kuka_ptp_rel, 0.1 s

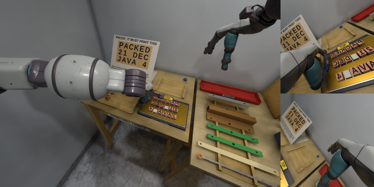R joints 87 64 -28 119 -116 94 -142, 685 -369 254, 0 0 -100, 100 0 0, 119, tips 21 -14 152, 30 130 154, 6 130 154. L joints 120 33 -100 124 44 -74 83, 630 -52 29, 0 0 -100, -95 30 0, 3, tips 14 -40 133, 37 -72 135, 8 -55 90. Torso joints 343. Base. Head -3 46. Camera 242 -4 494, 70 -3 -72, -5 -100 0

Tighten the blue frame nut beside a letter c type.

L: GRIP(0.0)
L: SET_thumb({thumb_x -2.7, thumb_y 2.6, thumb_z 1.0})
L: SET_index({index_x 2.2, index_y -2.5, index_z 0.9})
